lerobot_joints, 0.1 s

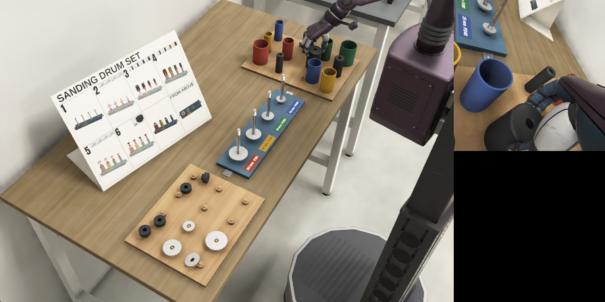R joints 90 67 -115 94 116 -34 -46, 483 -265 67, 0 0 -100, 57 82 0, 41, tips 13 13 104, 20 67 105, 5 66 105, -8 34 53, -17 33 47. Torso joints 730. Base. Camera -213 974 1107, 44 -50 -74, -75 -66 0
{"j1.pos": 90.1, "j2.pos": 66.6, "j3.pos": -115.4, "j4.pos": 94.4, "j5.pos": 116.3, "j6.pos": -34.4, "j7.pos": -46.0, "grip.pos": 51, "thumb_x.pos": 12.6, "thumb_y.pos": 12.9, "thumb_z.pos": 104.5, "index_x.pos": 20.0, "index_y.pos": 66.7, "index_z.pos": 105.2, "middle_x.pos": 5.0, "middle_y.pos": 66.3, "middle_z.pos": 104.9, "ring_x.pos": -8.1, "ring_y.pos": 33.7, "ring_z.pos": 52.9, "little_x.pos": -17.3, "little_y.pos": 32.7, "little_z.pos": 47.5, "t1.pos": 729.6, "forward.pos": 0.0, "left.pos": 0.0, "turn_left.pos": 0.0}

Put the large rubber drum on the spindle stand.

{"j1.pos": 93.3, "j2.pos": 67.9, "j3.pos": -115.1, "j4.pos": 96.3, "j5.pos": 115.0, "j6.pos": -37.1, "j7.pos": -43.4, "grip.pos": 32, "thumb_x.pos": 13.6, "thumb_y.pos": 31.4, "thumb_z.pos": 100.5, "index_x.pos": 19.0, "index_y.pos": 56.2, "index_z.pos": 103.8, "middle_x.pos": 5.1, "middle_y.pos": 55.7, "middle_z.pos": 102.3, "ring_x.pos": -8.2, "ring_y.pos": 33.7, "ring_z.pos": 51.5, "little_x.pos": -16.5, "little_y.pos": 32.7, "little_z.pos": 46.3, "t1.pos": 730.8, "forward.pos": 0.0, "left.pos": 0.1, "turn_left.pos": 0.0}
